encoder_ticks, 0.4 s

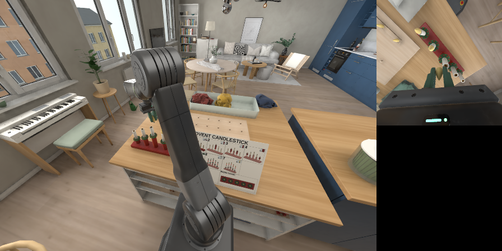R joints -51 37 69 0 74 -2, 456 388 284, 0 -1 -100, -81 59 0, 17. Torso joints 544. Base. Head 15 40. Camera -87 24 755, 74 19 -65, 25 -97 0
1466,2468,2838,2045,2888,2021,17,544,0,0,2048,2215,2504

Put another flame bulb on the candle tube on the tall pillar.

1444,2484,2820,2052,2888,1977,9,544,0,0,2048,2213,2504
